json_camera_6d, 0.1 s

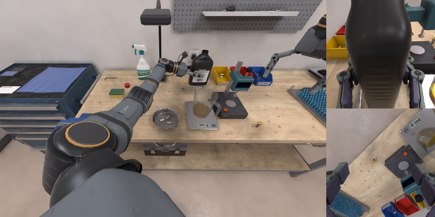R 382 -77 385, 0 69 72, -70 -51 49, 106. L 224 -222 753, 98 11 18, 4 75 -66, 56. Camera 579, 0 -69 -73
{"right": {"position": [0.382, -0.077, 0.385], "rotation": [-0.712, 0.508, -0.485, -0.702, -0.514, 0.492], "gripper": 0.106}, "left": {"position": [0.224, -0.222, 0.753], "rotation": [0.211, -0.650, -0.730, 0.036, 0.751, -0.659], "gripper": 0.056}}

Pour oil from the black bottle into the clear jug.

{"right": {"position": [0.382, -0.076, 0.384], "rotation": [-0.712, 0.508, -0.485, -0.702, -0.515, 0.492], "gripper": 0.106}, "left": {"position": [0.224, -0.224, 0.755], "rotation": [0.209, -0.677, -0.706, 0.033, 0.726, -0.686], "gripper": 0.047}}
